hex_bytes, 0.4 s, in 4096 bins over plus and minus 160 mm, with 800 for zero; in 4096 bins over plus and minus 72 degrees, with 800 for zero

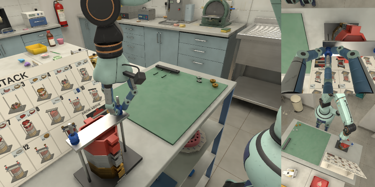R -76 282 383, 0 100 0, -95 0 -30, 15, tips 0 -15 146, 14 8 146, -13 7 146. Base. Camera 476, -3 53 84, 100 5 0

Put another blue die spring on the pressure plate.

7F48027B9800800800C9D8007098288EA88C835706885834800800800
